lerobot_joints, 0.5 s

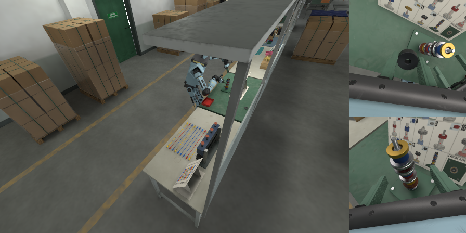R joints 55 39 -60 135 9 -69 -129, 455 -69 998, 77 42 -48, 48 -88 -1, 88. L joints 104 37 -77 117 75 -86 72, 474 100 1082, 35 -19 -92, -14 -98 15, 38. Torso joints 476. Base. Camera 442 -2267 2272, -28 67 -69, 94 32 -7
{"right_j1.pos": 54.7, "right_j2.pos": 39.1, "right_j3.pos": -60.3, "right_j4.pos": 135.3, "right_j5.pos": 9.4, "right_j6.pos": -69.0, "right_j7.pos": -128.5, "right_grip.pos": 80, "left_j1.pos": 104.4, "left_j2.pos": 37.3, "left_j3.pos": -76.7, "left_j4.pos": 117.1, "left_j5.pos": 75.3, "left_j6.pos": -86.4, "left_j7.pos": 72.4, "left_grip.pos": 35, "t1.pos": 475.9, "forward.pos": 0.0, "left.pos": 0.0, "turn_left.pos": 0.0}

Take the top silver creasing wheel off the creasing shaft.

{"right_j1.pos": 56.5, "right_j2.pos": 35.6, "right_j3.pos": -60.8, "right_j4.pos": 134.7, "right_j5.pos": 9.6, "right_j6.pos": -75.0, "right_j7.pos": -128.1, "right_grip.pos": 86, "left_j1.pos": 103.8, "left_j2.pos": 45.0, "left_j3.pos": -76.0, "left_j4.pos": 120.4, "left_j5.pos": 78.3, "left_j6.pos": -80.0, "left_j7.pos": 49.4, "left_grip.pos": 30, "t1.pos": 475.1, "forward.pos": 0.0, "left.pos": -0.1, "turn_left.pos": 0.0}
